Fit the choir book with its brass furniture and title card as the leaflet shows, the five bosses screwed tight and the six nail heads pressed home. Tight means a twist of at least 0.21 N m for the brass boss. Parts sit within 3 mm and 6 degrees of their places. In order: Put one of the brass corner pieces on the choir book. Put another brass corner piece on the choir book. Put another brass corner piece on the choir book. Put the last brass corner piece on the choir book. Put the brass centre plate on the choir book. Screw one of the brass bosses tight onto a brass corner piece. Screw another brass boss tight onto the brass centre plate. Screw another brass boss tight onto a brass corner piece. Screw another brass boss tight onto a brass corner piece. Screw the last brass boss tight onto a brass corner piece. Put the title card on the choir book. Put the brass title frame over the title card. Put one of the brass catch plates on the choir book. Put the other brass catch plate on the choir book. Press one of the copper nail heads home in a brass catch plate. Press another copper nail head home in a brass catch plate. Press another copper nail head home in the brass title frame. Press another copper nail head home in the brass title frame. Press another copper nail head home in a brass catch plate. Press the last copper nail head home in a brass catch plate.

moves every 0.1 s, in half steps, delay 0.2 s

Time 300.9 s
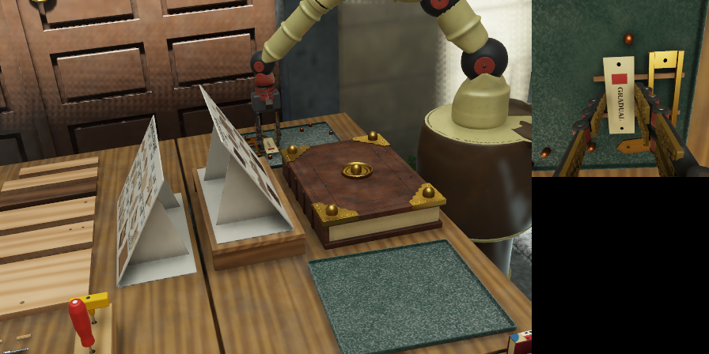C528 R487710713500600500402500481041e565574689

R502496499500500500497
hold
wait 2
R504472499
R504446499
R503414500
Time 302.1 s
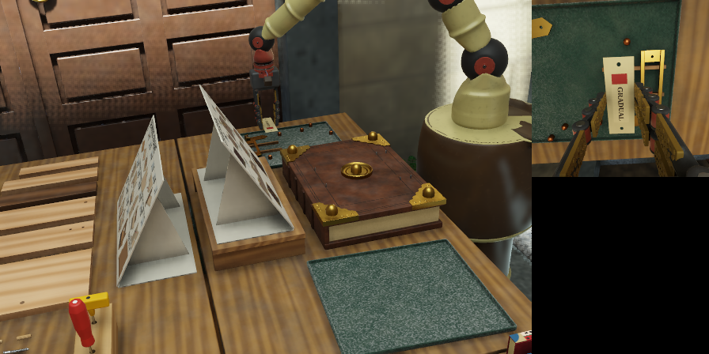C528 R488686713500600500402500481041e574562686

R532462425
R533484411
R537498403
R537500400
R539498402
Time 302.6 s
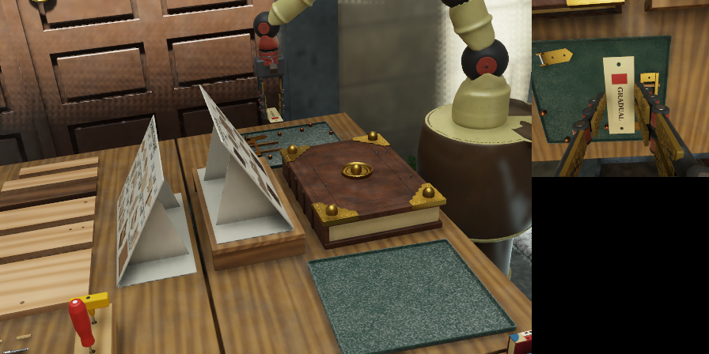C528 R494677694500600501402500480041e582553677

R540496403
R540496403497498500500
R540498403
R537498403
R537498406
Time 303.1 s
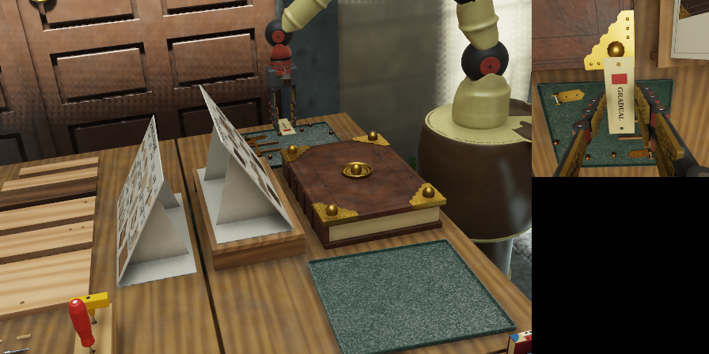C528 R504678670500600500402500479041e590548666

R538498404
R540496403500498500500
R539496402
R537496403
R537498406
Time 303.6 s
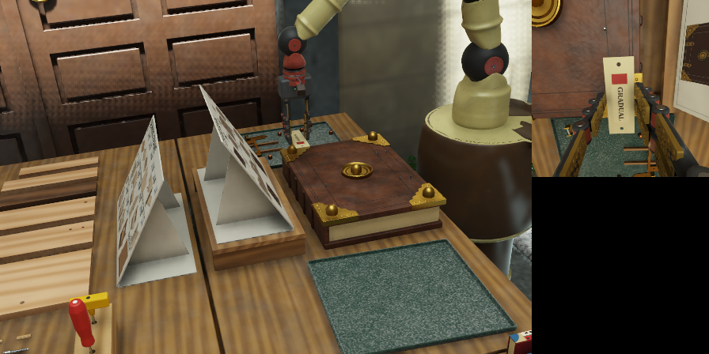C528 R513678642499600501402500479041e596545656

R537500406
R538502407
R538506410
R533520424
R525536441
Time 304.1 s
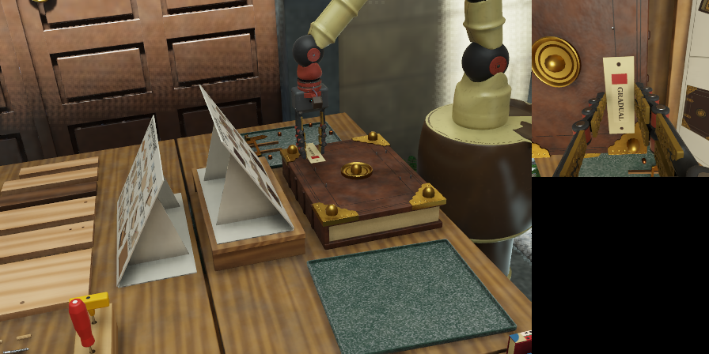C528 R522679621499600501402500479041e600544647

R513548469
R502546490
R501530504
hold
hold
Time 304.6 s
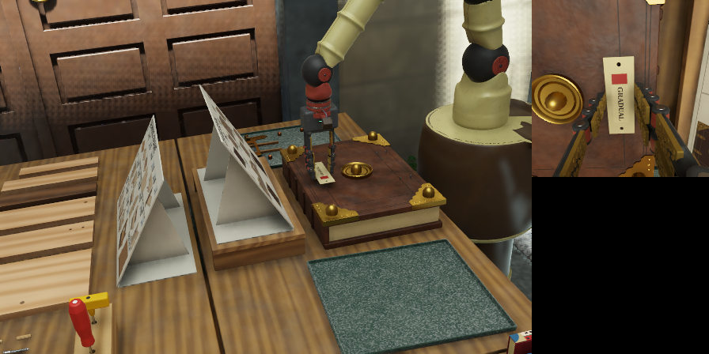C528 R525690612500600501402500479041e596548642

hold
hold
hold
hold
R498498504
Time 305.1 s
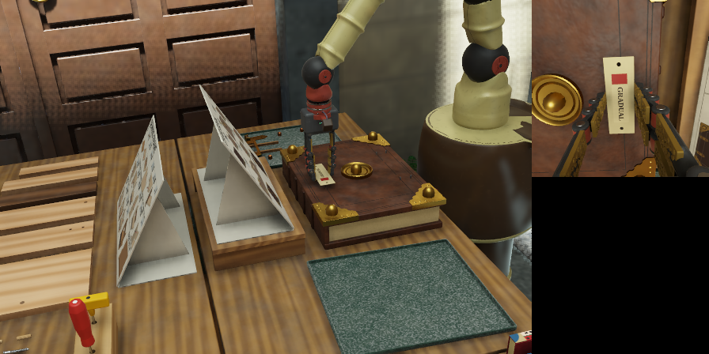C528 R525689612500600501402500479041e596548642

hold
hold
hold
R501498504
R502498506500498500500
hold
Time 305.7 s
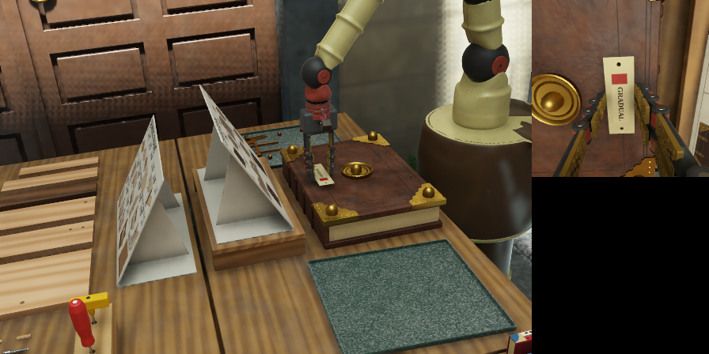C528 R524689613500600501402500479041e595548642

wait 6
R501498502
R501502502
R501504502
R501504504
R501502504
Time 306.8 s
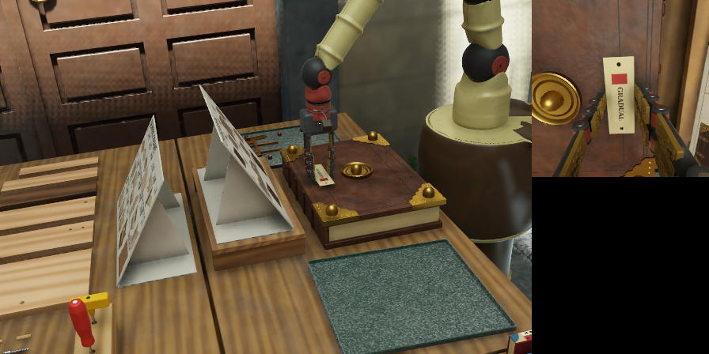C528 R524690613500600501402500478041e595549642

R500502503
hold
hold
hold
R501496502498500501514
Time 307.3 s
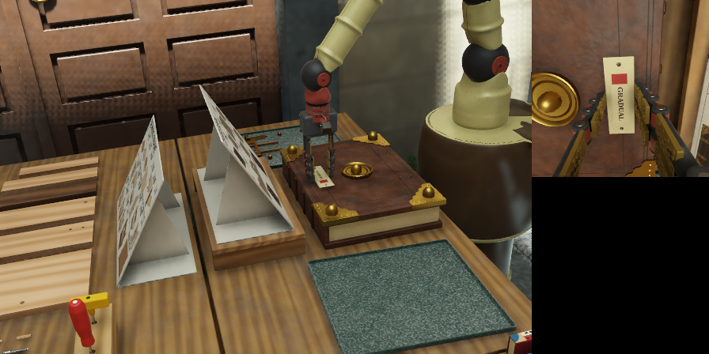C528 R524691613500600501402500478041e594549642

hold
hold
hold
hold
R503498503
hold
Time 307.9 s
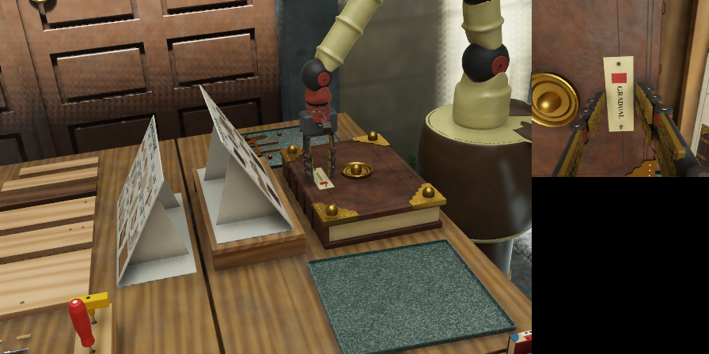C528 R524691613499600500402499478055e595549642

hold
hold
hold
R501470502
R498442504
R488422520
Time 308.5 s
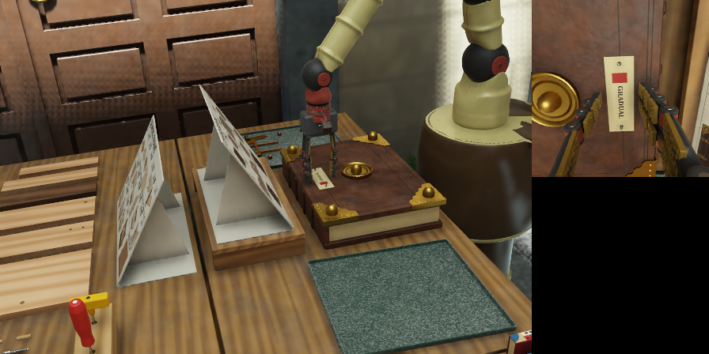C528 R524688613499600500402499478055e595548642

R480426545
R461448573
R448474591500502497500
R446496601
R446500601
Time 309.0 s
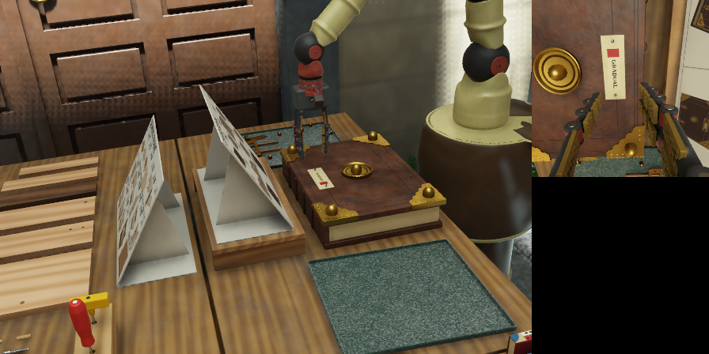C528 R516676628500600500402500479055e598544649

R451498602501500502500
R454498602
R453500600
R450504600
R449502598503502500500
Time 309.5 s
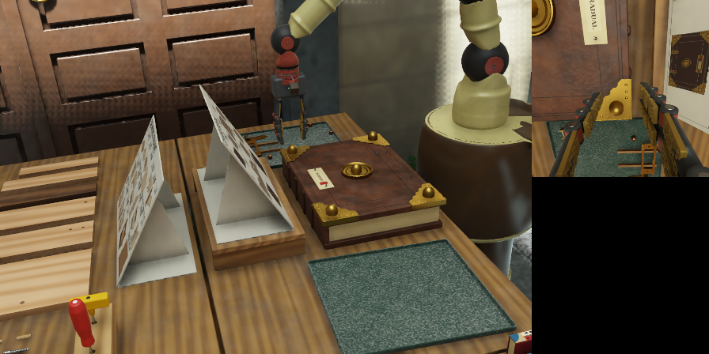C528 R504676651500600499402500479055e590547659

R450502600
R451500599
R454500599
R452498596
R450498594
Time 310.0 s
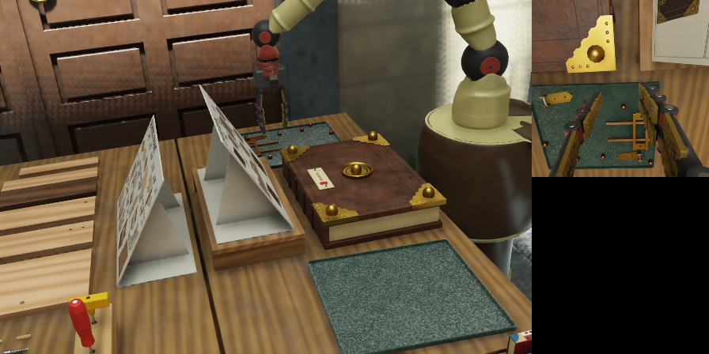C528 R491677677501600500402501480055e580554670

R452504593
R454512592501502502500
R456532585
R458550575
R466566556
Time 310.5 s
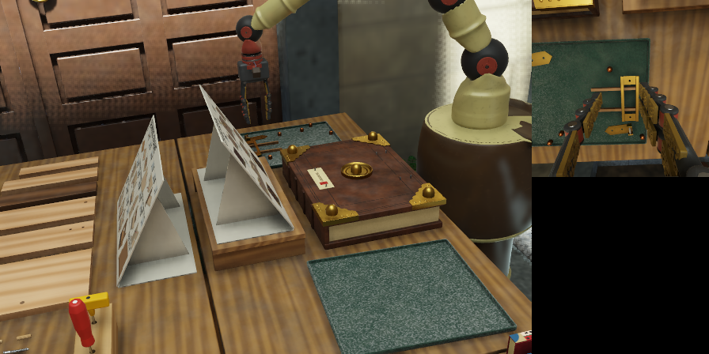C528 R477682703501600499402501481055e570564681

R475570539
R487564519
R498552504
R503528497
R505510496
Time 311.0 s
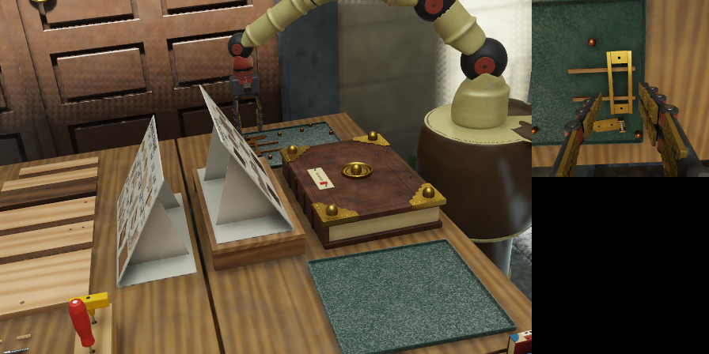C528 R472698710501600500402501481055e561577687

hold
hold
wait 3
R505494496
hold
hold
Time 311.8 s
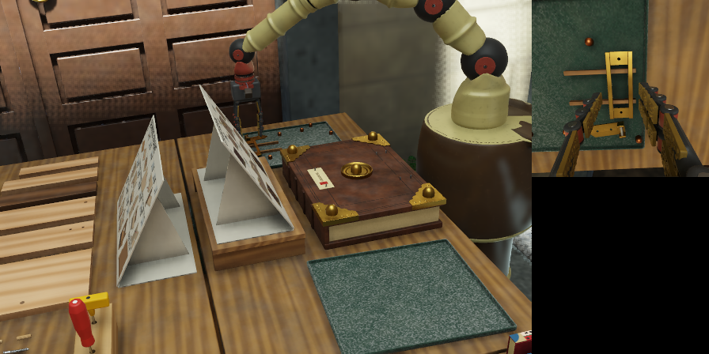C528 R472699710500600500402500481055e561577687

hold
R502512499
R501528502
R503538500
R501534502
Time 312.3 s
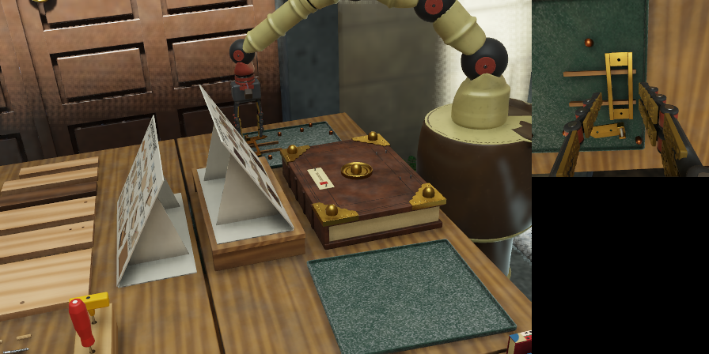C528 R472703710500600500402500481055e560579687

R504532499
R504530499
R503518497
hold
hold
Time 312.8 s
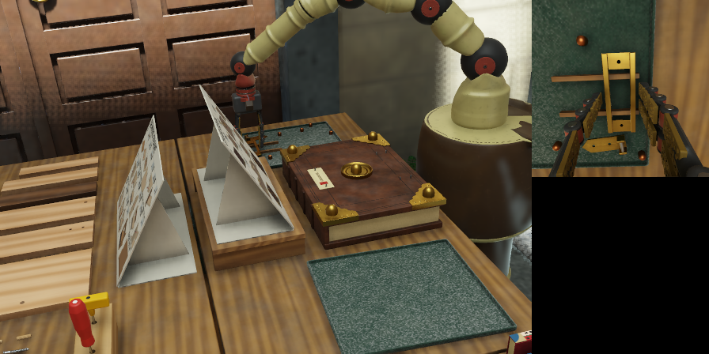C528 R472711710500600500402500481055e557584687

hold
hold
R503496500500500500486
hold
hold
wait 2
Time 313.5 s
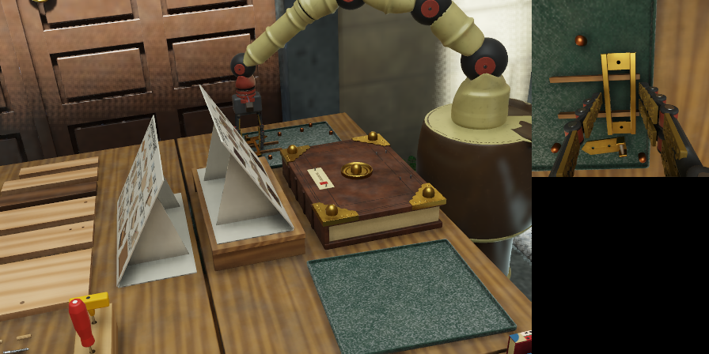C528 R472711710500600500402500481053e557584688

hold
hold
R504496499501500502495
hold
hold
R502496499
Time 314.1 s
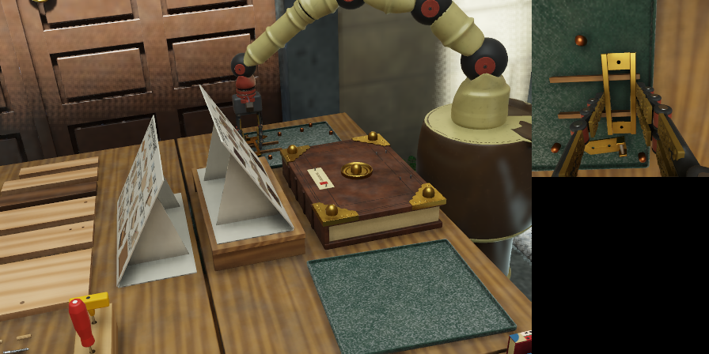C528 R472711710500600500402500481045e558583687

hold
R502484499
R503462497
R503434497
R503410500
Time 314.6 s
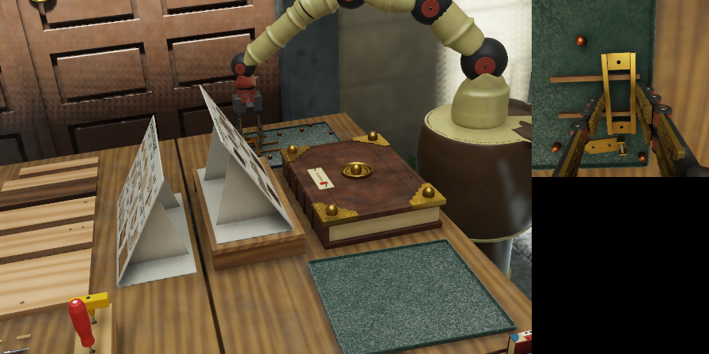C528 R472708710500600501402500481045e558582687

R503400500
R503396500
R508402491499500498500
R515408475
R528428452
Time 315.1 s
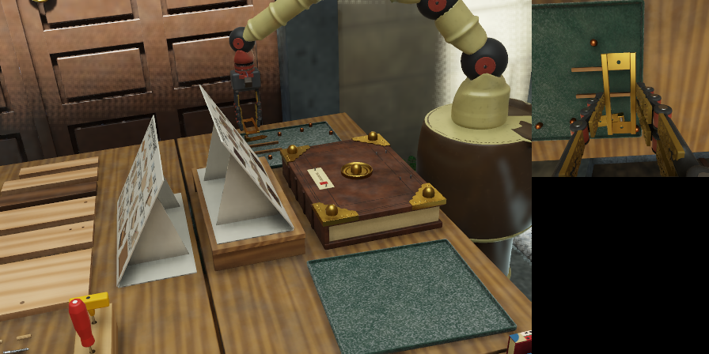C528 R472685709499600500402499481045e565570685

R541460430
R550488418
R550498416
R550498416
R547498415
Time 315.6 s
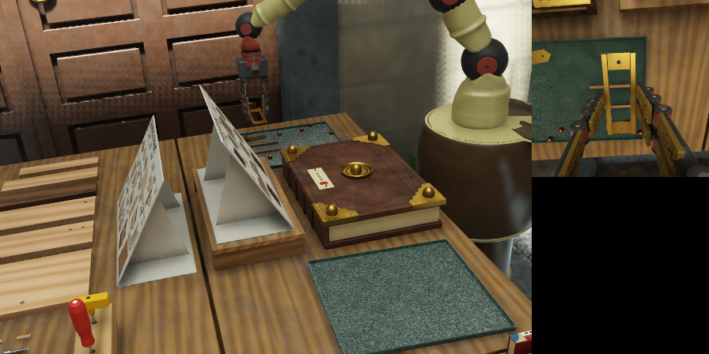C528 R482676693499600501402500481045e574559676

R549500414
R550500413499498498500
R551498414
R549496414
R547496415
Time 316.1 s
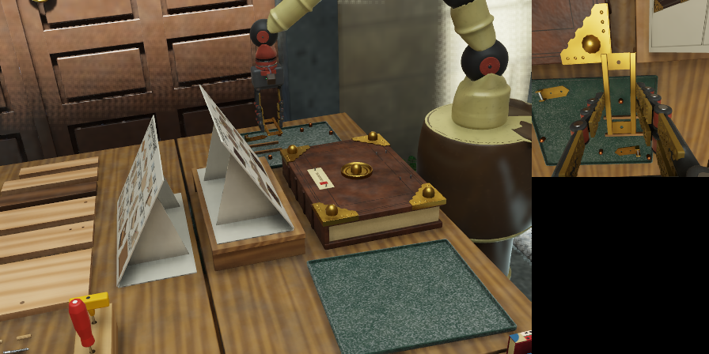C528 R495677669500600501402500480045e583552667

R549498414
R549498414
R550498413
R550500413498498501500
R550502413
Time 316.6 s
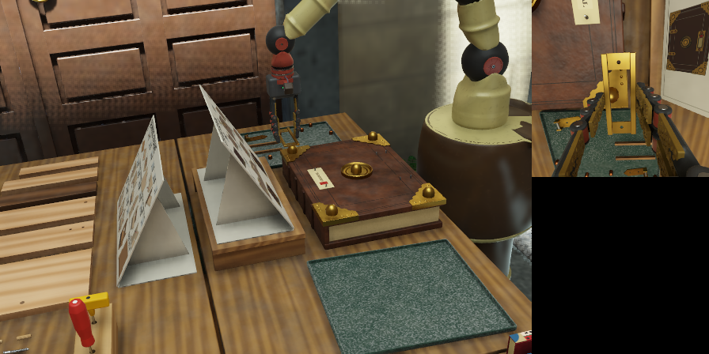C528 R505678649500600501402500480045e590547658

R550502413
R549500414499500498500
R547500415
R550502418
R544512428
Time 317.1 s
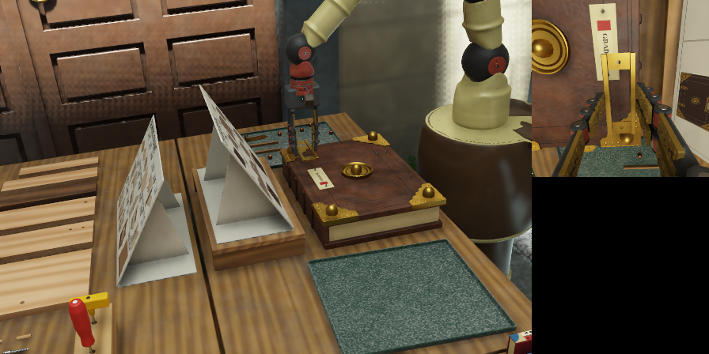C528 R517679627499600501402500479045e597545649

R534528444
R521542465
R509546485
R502534499
R501516504
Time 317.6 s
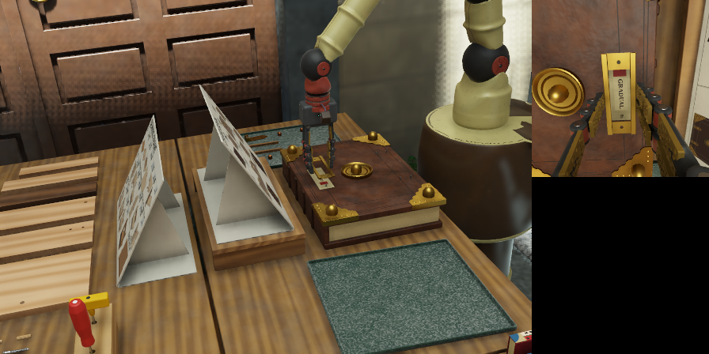C528 R524687613500600501402500479045e597547643

hold
hold
hold
hold
hold
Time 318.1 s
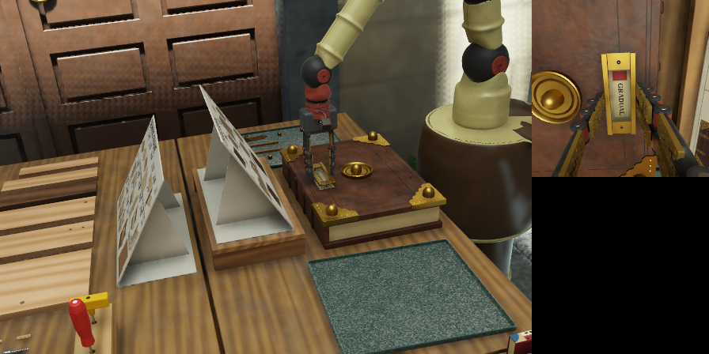C528 R524689614500600500402500479045e596548642

R500498503
R499498506
hold
hold
hold
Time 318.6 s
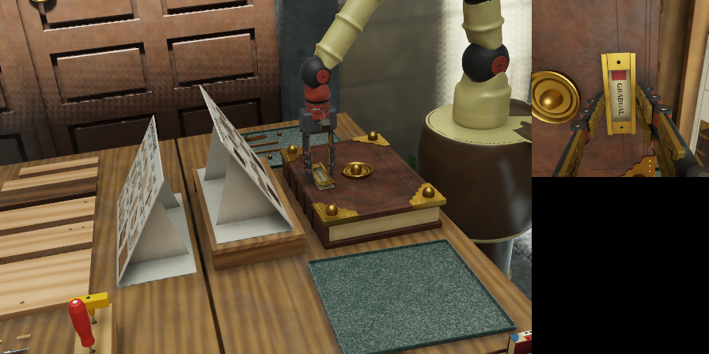C528 R524690614500600500402500479045e595548642

R503496500500498500500
hold
R503498500
hold
hold
hold
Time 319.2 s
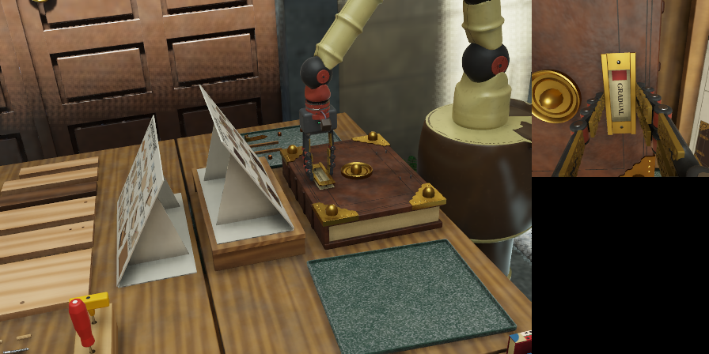C528 R524690614500600500402500478045e595548642

hold
hold
hold
R503494503
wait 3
R501500502
R501502502
R501504502
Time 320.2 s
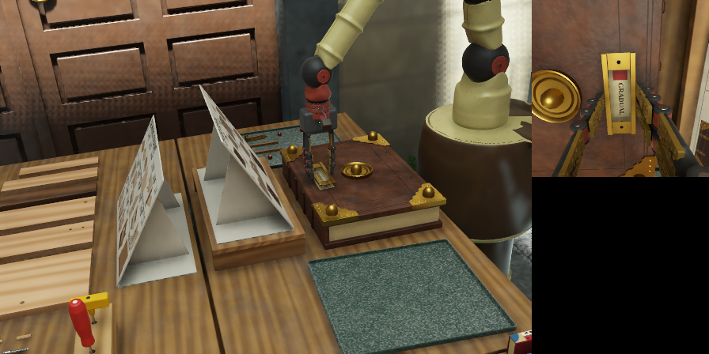C528 R524690614500600500402500478045e595548642

R500502500
R500502500
R501502502
hold
hold
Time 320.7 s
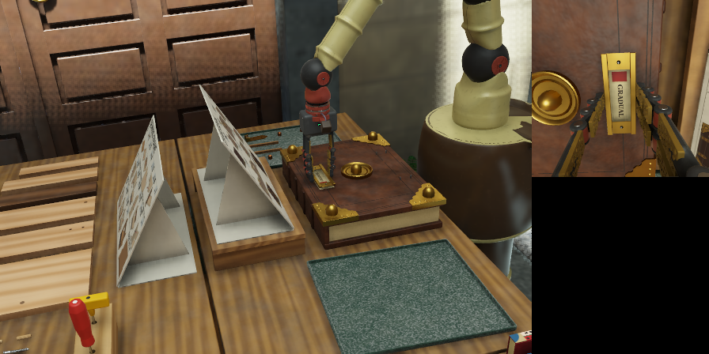C528 R524691614500600500402500478045e595549642

hold
R501496502500500500515
R501496502500500500511
hold
hold
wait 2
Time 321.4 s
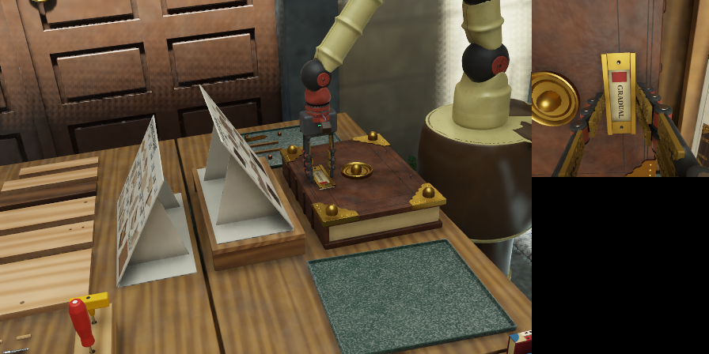C528 R524691614500600500402500478049e595549642

hold
hold
R501480502
R500460503
R499438506498498501500
R503432513500494500500
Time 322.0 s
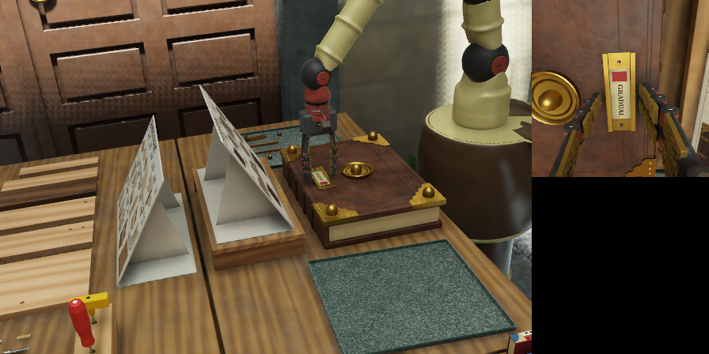C528 R524687614500600500402500478056e596548643

R508440532500482500500
R513458554500468500494
R516478570500462500500
R517490574502460499486
R517498574502460499500
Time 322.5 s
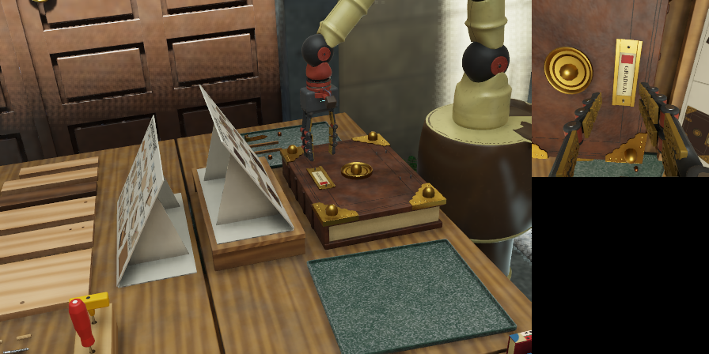C528 R526676625499600500410499457055e605541649

R515500573502460499500
R515498573502460499500
R515498575502460499500
R518498576500462500500
R518498576501462502500
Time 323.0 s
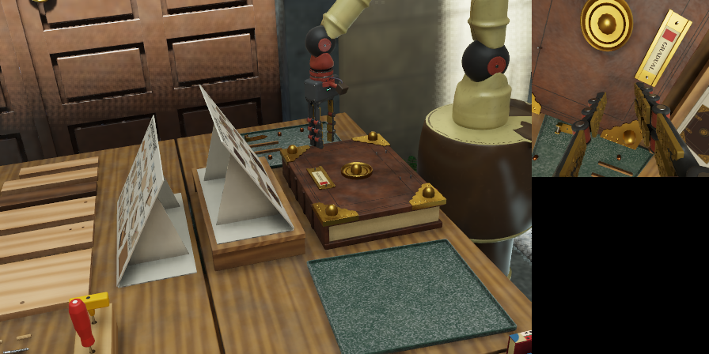C528 R530676643500600499431500428042e608539656

R517498574503460500500
R517498574503460500500
R515498573502460499500
R517498571502460499500
R515498573503460500500
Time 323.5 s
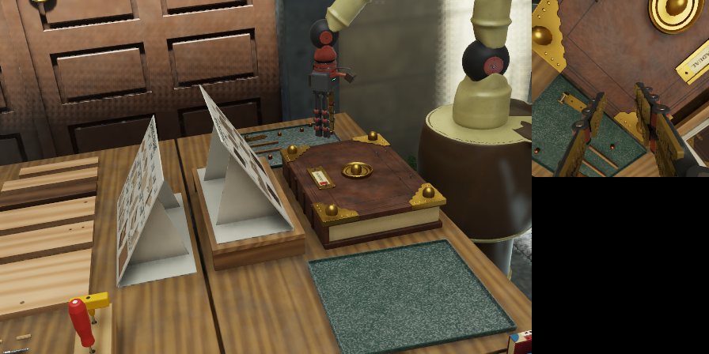C528 R534677662500600499459499409042e612538663

R517500571501460502500
R517498571501460502500
R517498569502460499500
R516498570502462499500
R514504571503462500500
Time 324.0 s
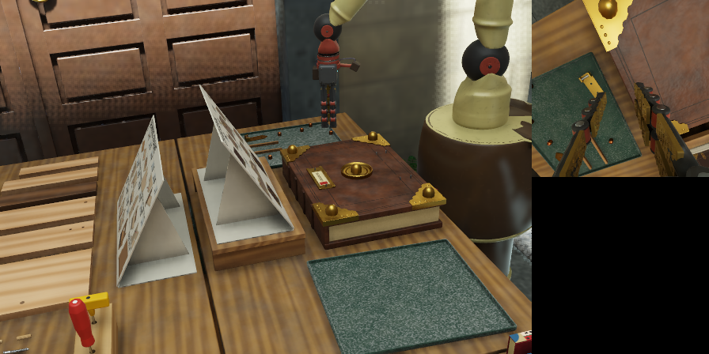C528 R537677679500600499490499400042e614537668

R516518570503460500500
R516534561503460500500
R514552545502464499500
R510562528501468502500
R507564512501480502500
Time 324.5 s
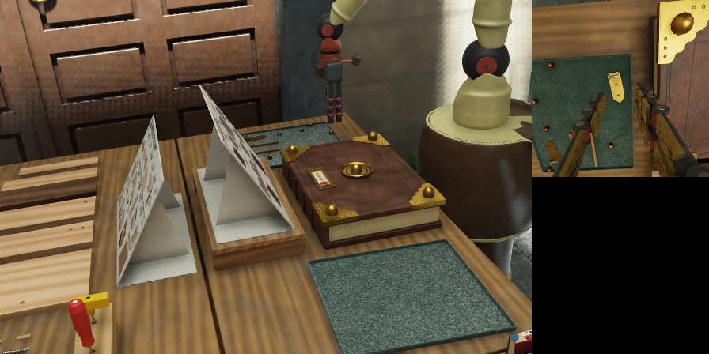C528 R541686695500600499527499404042e611540675

R505556503
R506546501
R503536500
R503520500
hold
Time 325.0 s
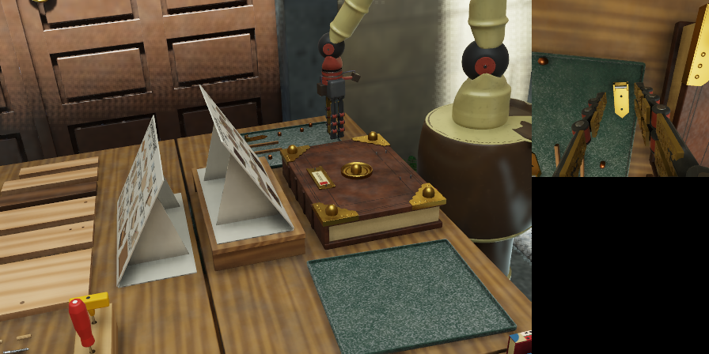C528 R541698697500600499532499405042e602546678

hold
hold
hold
hold
hold
R502498496
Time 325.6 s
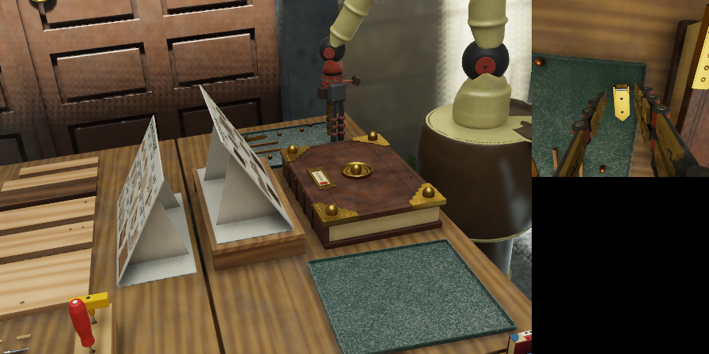C528 R541699697499600499532500405042e602546678

hold
hold
hold
R504512499
R504528499
R503538500
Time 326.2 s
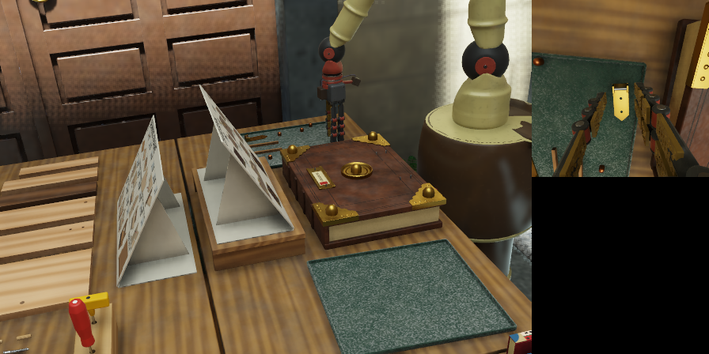C528 R541700696499600500532500405042e601547678

R500536500
R502534499
R504530499
R504518499
hold
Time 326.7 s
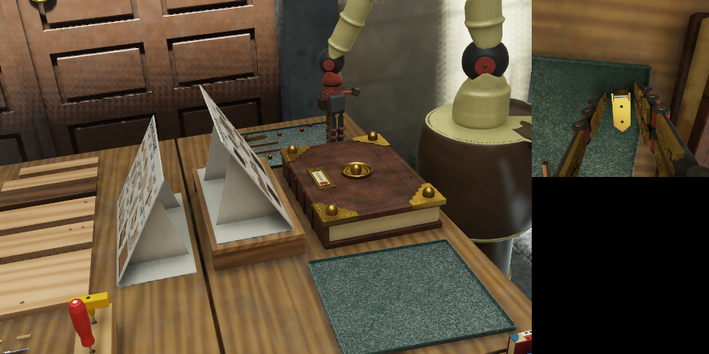C528 R541710696500600499532499405042e595552680

R502498499
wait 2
R502496499500500500494
R500496500
hold
R502496499500500500504
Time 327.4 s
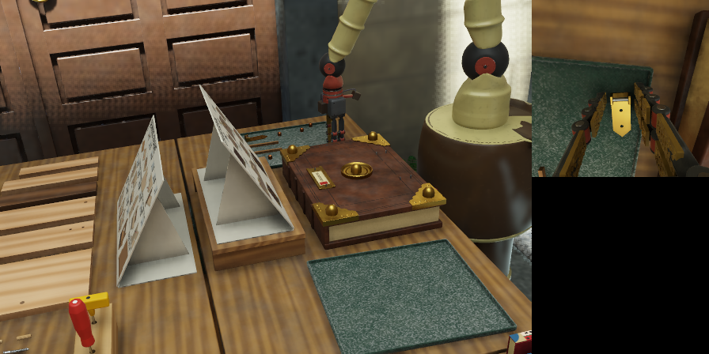C528 R541711696500600499532500405042e594553680

hold
hold
R502496499500500500484
hold
hold
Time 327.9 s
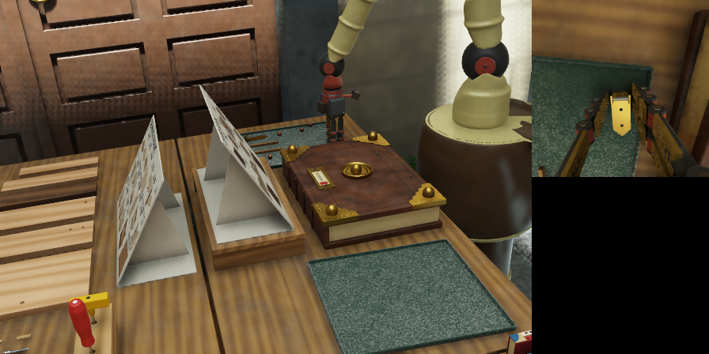C528 R541711696500600499532499405032e594553680

hold
hold
hold
hold
hold
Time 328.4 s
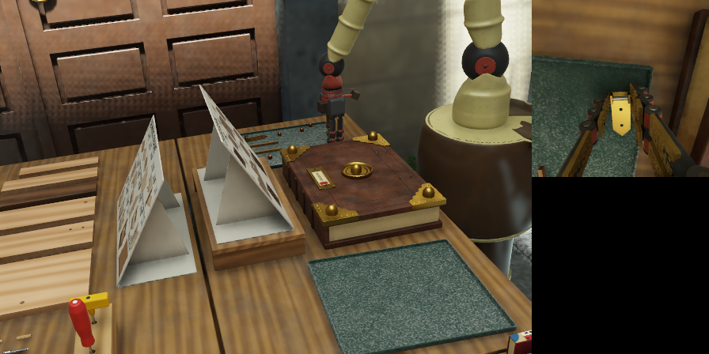C528 R541711696500600499532499405029e594553680

R503476500
R503450500
R502420499
R503406497
R500396497500502500500
R503398495500504500500
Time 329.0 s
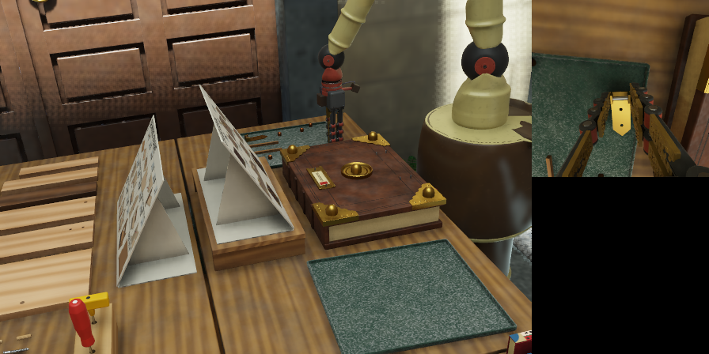C528 R541700696499600500532500405029e603545678

R513410481502506499500
R526426466
R545454445499504498500
R561480432499504498500
R568496425499504498500
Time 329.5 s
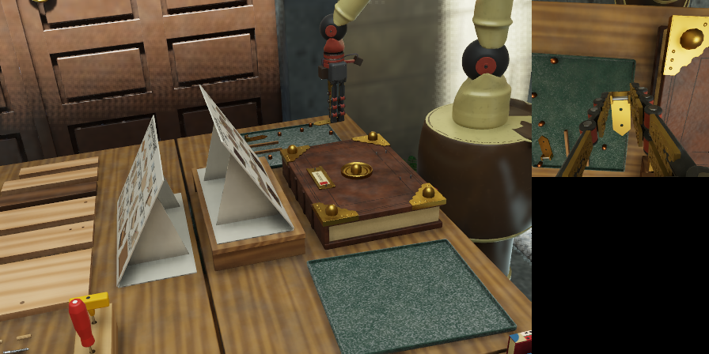C528 R544679692499600501529501404029e619536671

R563500425499504498500
R562500427497504500500
R566500429497504500500
R568498429497504500500
R571498429497504500500
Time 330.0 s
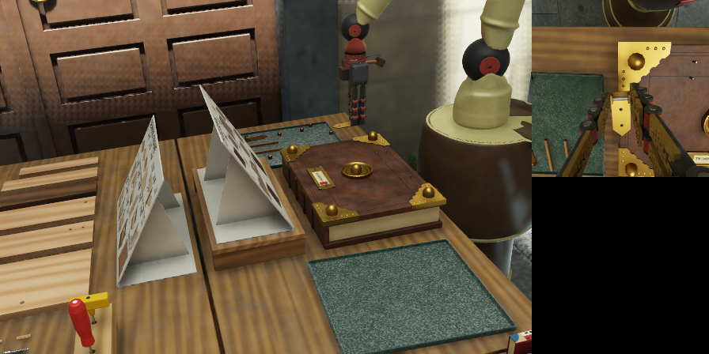C528 R559678673499600501526501403029e633533665

R570500425497504500500
R568504425499504498500
R558512432
R548522445496502498500
R529536469
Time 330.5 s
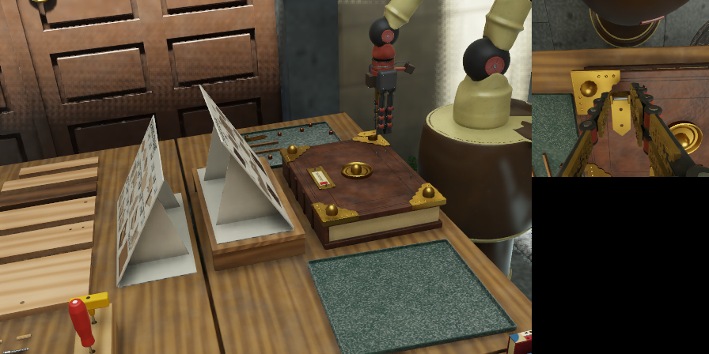C528 R576679654499600502522502402029e647532663

R511540488
R502528499
hold
hold
hold
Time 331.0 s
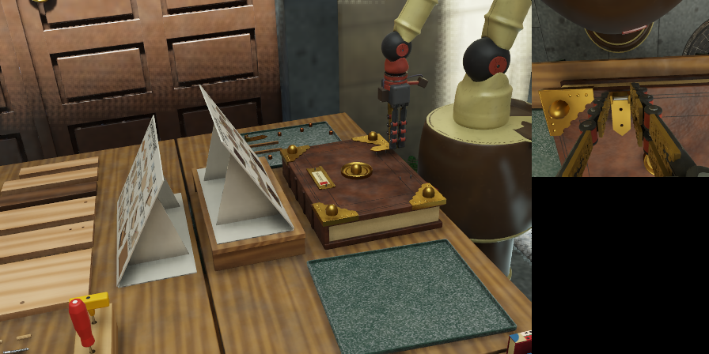C528 R581687648500600500521500402029e642534662

hold
hold
R498500504
hold
hold
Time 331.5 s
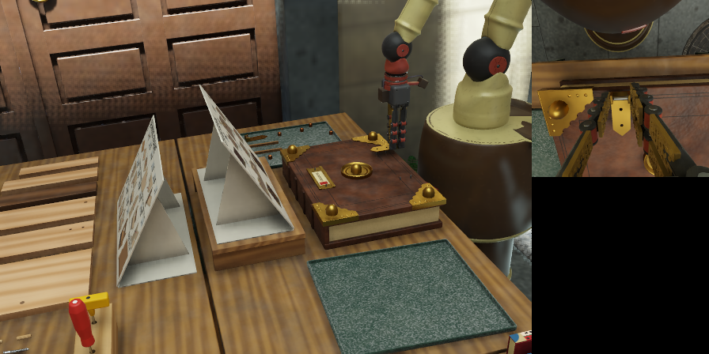C528 R581687648500600500521500402029e642534662

hold
R503498500
R503500500
R501502502
R500502503
